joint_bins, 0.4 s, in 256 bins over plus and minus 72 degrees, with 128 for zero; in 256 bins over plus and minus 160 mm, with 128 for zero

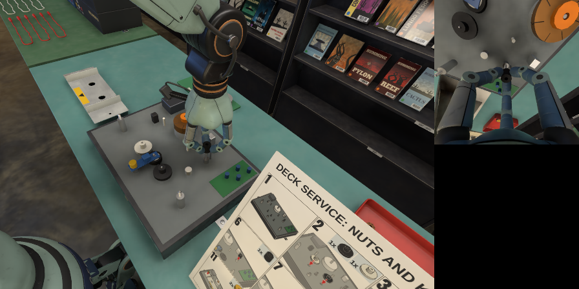R joints 6 3 116 2 50 -3, 374 -41 907, -1 0 -100, 100 -8 -1, 14, tips 0 -16 146, 13 7 146, -13 8 146. Torso joints 155. Base. Camera 138 -286 1295, 49 45 -75, 72 -69 6

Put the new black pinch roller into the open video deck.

128 129 129 128 127 128 0 128 128 128 128 128 128 128 128 128 128 128 128 128
